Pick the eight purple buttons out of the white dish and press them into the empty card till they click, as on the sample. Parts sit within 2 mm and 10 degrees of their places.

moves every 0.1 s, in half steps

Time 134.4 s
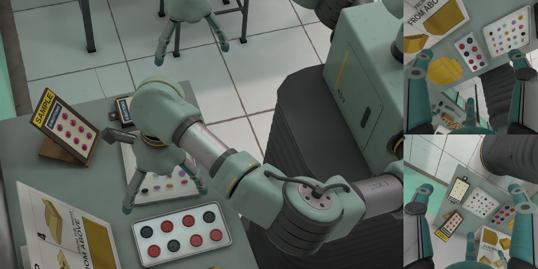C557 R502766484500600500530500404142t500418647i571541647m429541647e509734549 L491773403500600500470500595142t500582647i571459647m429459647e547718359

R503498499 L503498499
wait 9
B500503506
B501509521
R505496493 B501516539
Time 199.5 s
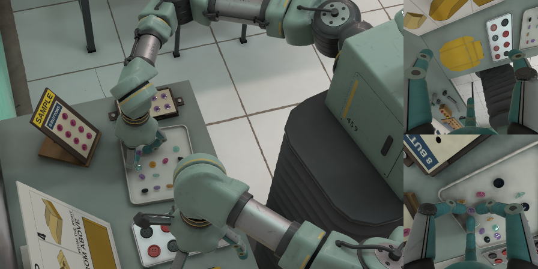C557 R476830452500600500573500432018t500483633i515509633m485509633e497774520 L509772367500600500451500587142t500582647i571459647m429459647e572718336

Ri496497500
Rt500505500i496497500m505497500
R503498499t500501499i499499499m502499499
Rt500503497i496498496m504498496
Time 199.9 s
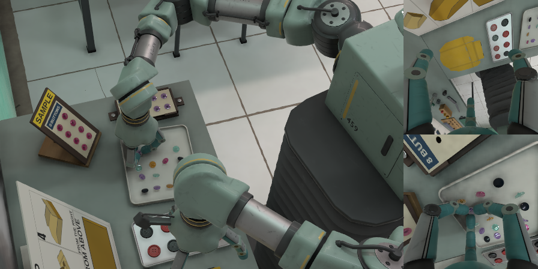C557 R476830452500600500573500432010t500488634i512507634m489507634e497773520 L509772367500600500451500587142t500582647i571459647m429459647e572718336

Ri495497495m505497495
hold
Ri495498497
Rm504497497
hold
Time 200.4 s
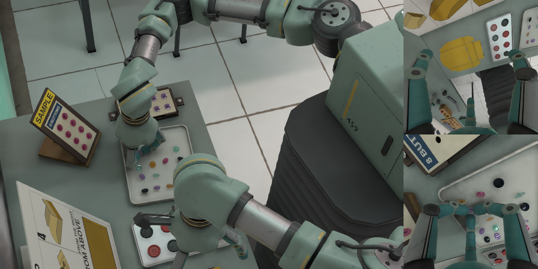C557 R476830452500600500573500432010t500487632i512506632m489506632e497774520 L509772367500600500451500587142t500582647i571459647m429459647e572718336

hold
R502486501500504500500
R503474507500510500500
R502456521500516500500
R504446539500522500500
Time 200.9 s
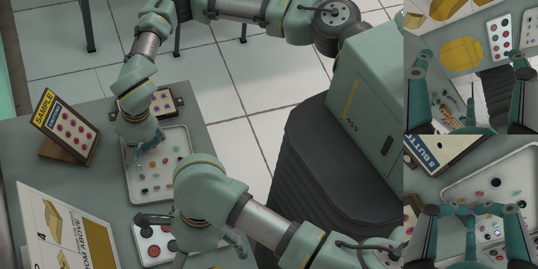C557 R476828453500600500570500429010t500487632i512506632m489506632e497772521 L508773367500600500451500587142t500582647i571459647m429459647e572718336

R503442570500528500500
R503446597500534500500
R503460619501538498500
R503476626501538498500
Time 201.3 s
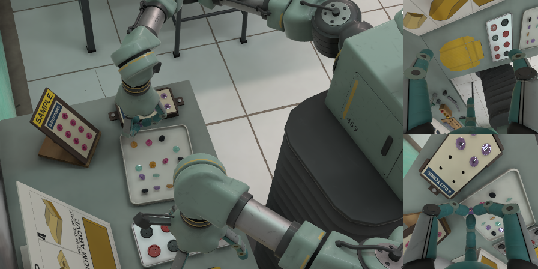C557 R476819467500600500557500418010t500487632i512506632m489506632e502767533 L509772367500600500451500587142t500582647i571459647m429459647e572718336

R502494616503536499500
R503508597502532501500
R504518568502528501500
R504522547500524500500
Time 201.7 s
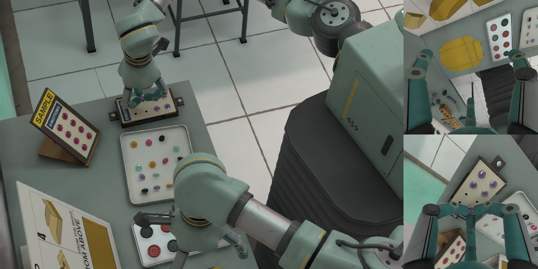C557 R476820484500600500540500408010t500487632i512506632m489506632e511765545 L509772367500600500451500587142t500582647i571459647m429459647e572718336

R503520527500520500500
R503516514500516500500
R501510506
hold
